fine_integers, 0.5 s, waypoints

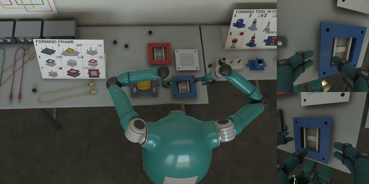R 409 -187 96, 4 41 -91, 12 -91 -40, 56, tips 0 -42 146, 12 31 147, -12 31 147. L 406 -15 58, 1 -37 -93, 2 -93 37, 39, tips 0 29 145, 12 -28 147, -12 -28 146. Base. Camera -236 294 1784, 33 -5 -94, -2 -100 4
40853,-18734,9606,-27190,-1483,-845,5599,0,-4198,14587,1151,3112,14691,-1152,3112,14691,40598,-1504,5826,27621,268,38,3949,0,2880,14501,1151,-2760,14653,-1151,-2798,14644,0,0,0

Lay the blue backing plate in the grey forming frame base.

40928,-18558,5938,-27575,-323,48,3756,0,-3160,14576,1151,2783,14673,-1152,2782,14673,40606,-1479,5832,27624,243,37,3982,0,2891,14498,1152,-2770,14647,-1151,-2809,14643,33,-32,3
